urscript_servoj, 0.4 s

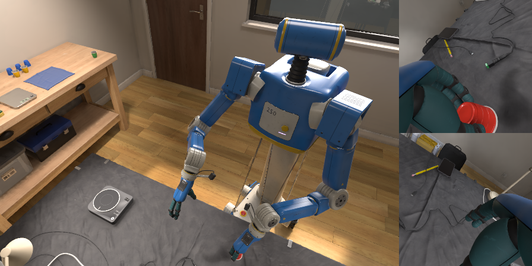R joints 27 26 -26 106 18 -83 41, 591 -120 226, 0 9 -100, 100 0 0, 96, tips 15 -12 123, 21 106 124, 4 106 125. L joints 10 19 -24 102 9 -66 30, 543 130 101, 0 -10 -100, -100 6 0, 31, tips 15 -22 125, 21 -68 125, 4 -69 125. Torso joints 715. Base. Camera 966 294 1169, -55 -48 -68, -66 75 0
servoj([0.4687, 0.4614, -0.4547, 1.8539, 0.3225, -1.4417, 0.7097]) # right
rq_move(0) # right
set_thumb([0.015, -0.012, 0.123]) # right
set_index([0.021, 0.106, 0.124]) # right
set_middle([0.004, 0.106, 0.125]) # right
servoj([0.1691, 0.3396, -0.4172, 1.7737, 0.1653, -1.1497, 0.5183]) # left
rq_move(172) # left
set_thumb([0.015, -0.022, 0.125]) # left
set_index([0.021, -0.068, 0.125]) # left
set_middle([0.004, -0.069, 0.125]) # left
set_torso([0.715])
set_base([0.000, 0.000, 0.0000])

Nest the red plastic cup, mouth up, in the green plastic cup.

servoj([0.3261, 0.5124, -0.2278, 2.0078, 0.6073, -1.3788, 0.6927]) # right
servoj([0.1681, 0.3814, -0.2477, 1.9805, 0.4776, -1.2579, 0.5630]) # left
rq_move(212) # left
set_thumb([0.016, -0.028, 0.124]) # left
set_index([0.021, -0.065, 0.124]) # left
set_middle([0.004, -0.066, 0.125]) # left
set_base([0.000, 0.000, 0.0001])
